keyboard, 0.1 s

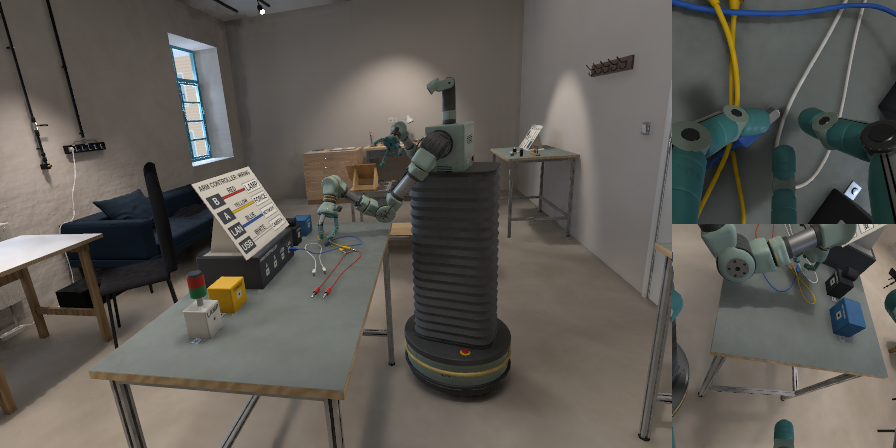R 251 206 2071, -44 49 -75, -87 -1 49, 142, tips 0 -82 147, 71 41 147, -71 41 147. L -94 494 1608, -21 88 -42, -39 -47 -79, 24, tips 0 20 147, 17 -10 146, -17 -10 146. Base. Camera 546, -2 27 96, 100 9 0

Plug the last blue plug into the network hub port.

L> f4 s1
